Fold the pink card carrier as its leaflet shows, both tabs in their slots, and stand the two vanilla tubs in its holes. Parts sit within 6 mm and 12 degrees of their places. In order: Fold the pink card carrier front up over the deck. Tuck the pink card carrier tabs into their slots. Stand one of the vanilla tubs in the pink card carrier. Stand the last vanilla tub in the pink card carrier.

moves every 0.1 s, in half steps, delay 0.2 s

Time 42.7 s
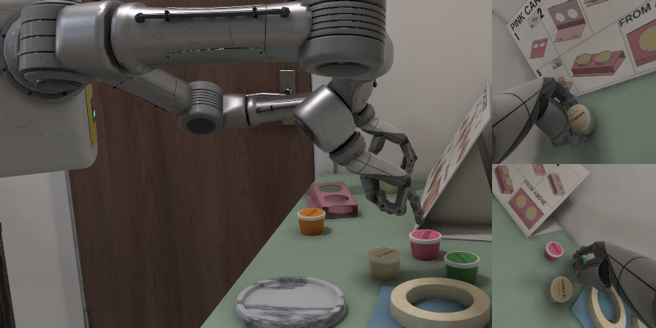C515 R554610543500600500600500506000t527585602i531618631m505544571r489541563e527518464 L581623665499600499400499495053t513485634i525416635m506416635r489421632e469575654

Lt501485498r500503500
Lt501486499
Lt501485499
Lt501485499
Lt501484498
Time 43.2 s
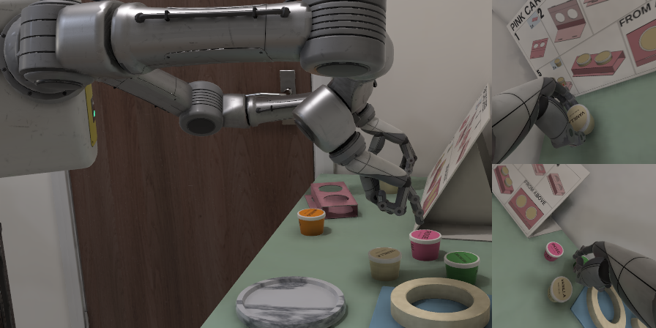C515 R554610543500600500600500506000t527585602i531618631m505544571r489541563e527518464 L581623665499600499400499495052t513485634i525417636m506417635r489424631e469575654

Lt501484498
L496482499t501484498
L494456498t501485498
L481436493t501485498
L460430488t501485498
L437442481500502500500t501485498
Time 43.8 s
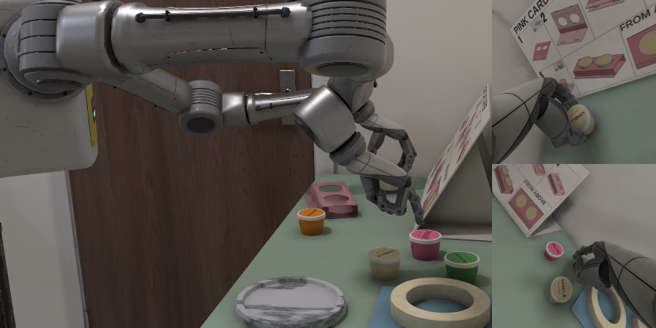C515 R554610543500600500600500506000t527585602i531618631m505544571r489541563e527518464 L581619665499600500400499495052t513485634i525417636m506417635r489424631e468574655

L420466475499504502500t501485498e441522538
L410488473499504502500t501485498
L408496473499504502500t501485498
L410502472499506502500t501485498
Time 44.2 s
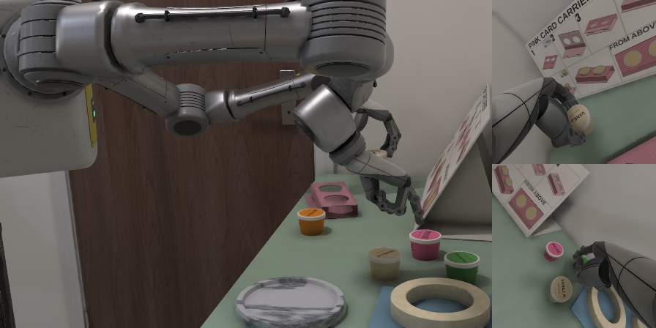C515 R554610543500600500600500506000t527585602i531618631m505544571r489541563e527519464 L569607661500600500400500496052t513485634i525417636m506417635r489424631e457577663

L412508472t501485498
L428518476497502503500t501485498
L452526485t501485498
L475524493t501484498
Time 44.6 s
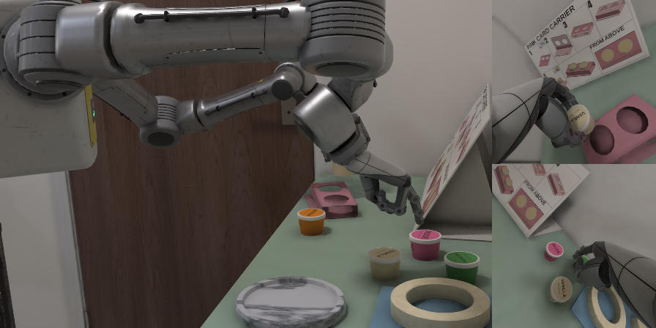C515 R554610543500600500600500506000t527585602i531618631m505544571r489541563e527519464 L549608655500600501400500499052t513485634i525417636m506417635r489424631e441585669

L489512496499502502500t501485498
Lt501485498
Lt501485498
Lt501485498
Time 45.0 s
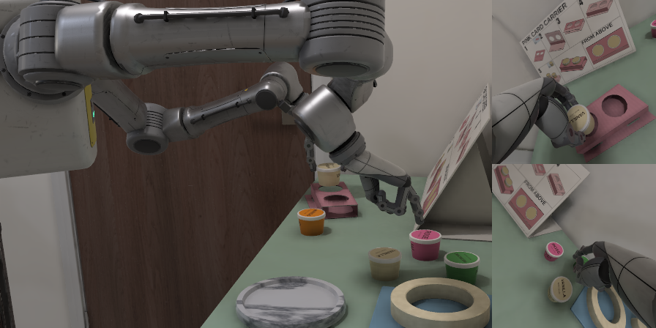C515 R554610543500600500600500506000t527585602i531618631m505544571r489541563e527519464 L543612654499600500400499500052t513485634i525417636m506417635r489424631e435588669

Lt501485498
Lt501485498
L500496500t501485498
Lt501485498
Lt501485498
Lt501485498
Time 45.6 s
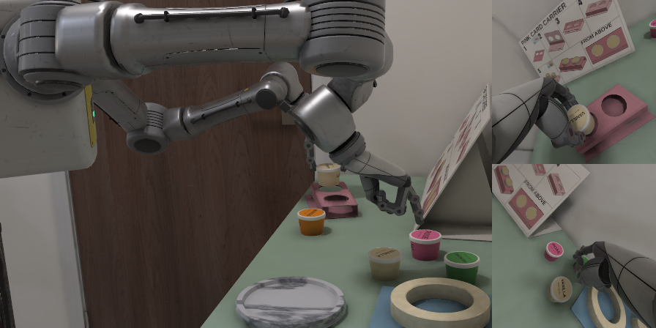C515 R554610543500600500600500506000t527585602i531618631m505544571r489541563e527519464 L543612654499600499400499500052t513485634i525417636m506417635r489424631e435588669

Lt501485498
L498500499t501485498
L501512498t501485498
L501524496t501485498
L501528498t501485498
L498528499t501485498
L496528499t501485498
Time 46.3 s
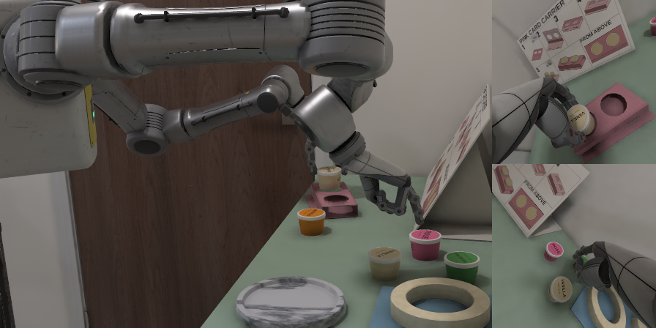C515 R554610543500600500600500506000t527585602i531618631m505544571r489541563e527519464 L543615654499600499400499500052t513485634i525417636m506417635r489424631e435589668

L496526499t501488499i499507499m500504499
L497514497t500496500i500502500m500501500
L497504497t500501500i500499500m500499500
Lr500499500
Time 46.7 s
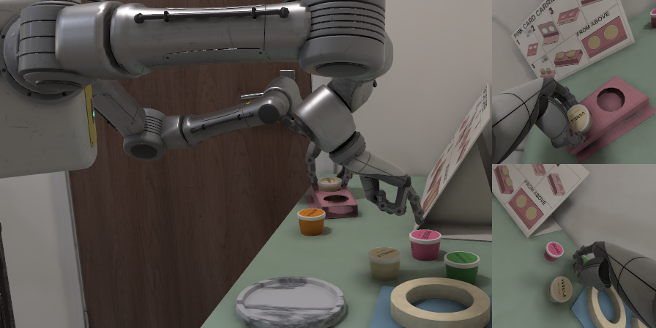C515 R554610543500600500600500506000t527585602i531618631m505544571r489541563e527519464 L543622654499600499400499500052t513485634i525417636m506417635r489424631e433591667

Lt500501500i500499500m500499500r500498500
L498498499i500499500m500499500
Lt500503500i500497500m500497500r500496500
Lt499505500i500493500m500491500r500492500
Lt499507500i500491500m500489500r500486500
